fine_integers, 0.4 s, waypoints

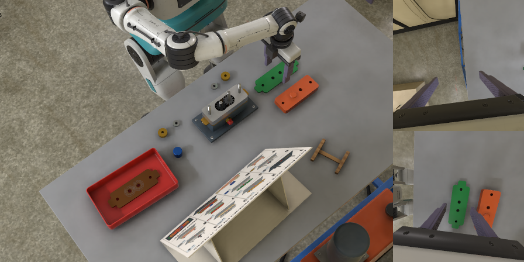R 443 41 955, 0 0 -100, 100 -4 0, 74. L 493 453 1059, 0 0 -100, 0 -100 0, 128. Base. Camera 1082 -727 2562, -36 24 -90, 65 76 -6
44262,4126,95454,22688,21725,5,7398,49342,45296,105866,-31414,-16,-13,12800,0,0,0

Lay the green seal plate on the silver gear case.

44194,3976,93108,22775,21633,22,7398,49338,45296,105868,-31413,-16,-12,12800,2,-2,-2
